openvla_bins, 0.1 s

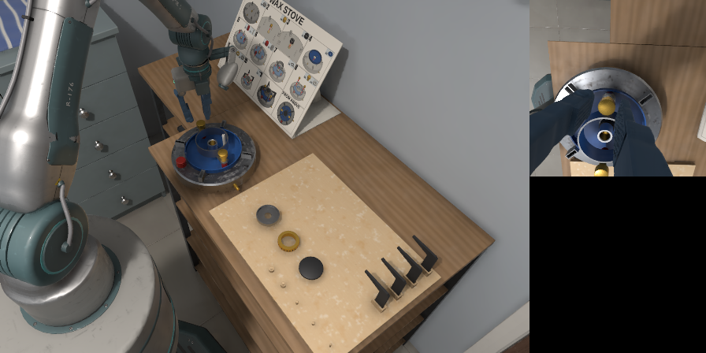R -162 -169 1115, 1 62 78, 94 -28 21, 31. Camera 893, -1 -62 -78

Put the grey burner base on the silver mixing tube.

129 125 123 128 128 128 89
